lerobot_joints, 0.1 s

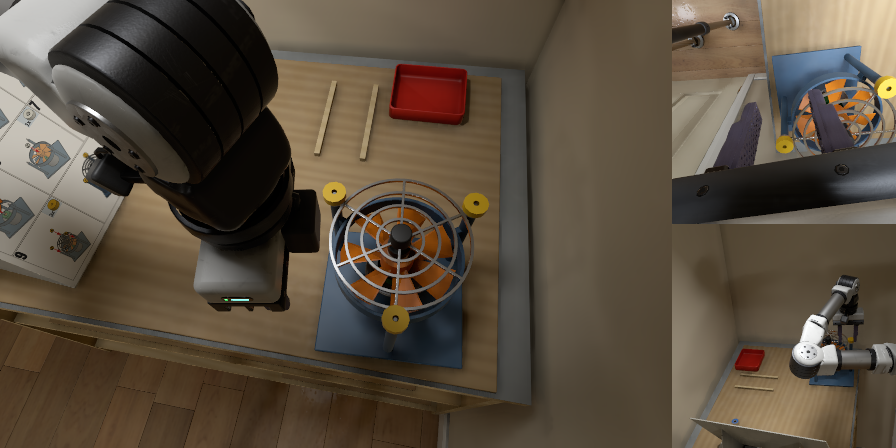R joints -14 96 68 135 70 101 149, 422 -254 262, 0 0 -100, 100 -7 0, 44. Torso joints 675. Base. Camera 294 -320 605, 44 3 -90, -5 -100 -6
{"j1.pos": -13.9, "j2.pos": 96.0, "j3.pos": 68.1, "j4.pos": 135.4, "j5.pos": 69.9, "j6.pos": 100.8, "j7.pos": 149.4, "grip.pos": 40, "t1.pos": 675.5, "forward.pos": 0.0, "left.pos": 0.0, "turn_left.pos": 0.0}

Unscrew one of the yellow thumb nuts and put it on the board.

{"j1.pos": -14.1, "j2.pos": 96.1, "j3.pos": 67.8, "j4.pos": 135.7, "j5.pos": 69.7, "j6.pos": 100.8, "j7.pos": 149.2, "grip.pos": 40, "t1.pos": 675.5, "forward.pos": 24.4, "left.pos": -28.7, "turn_left.pos": -2.6}
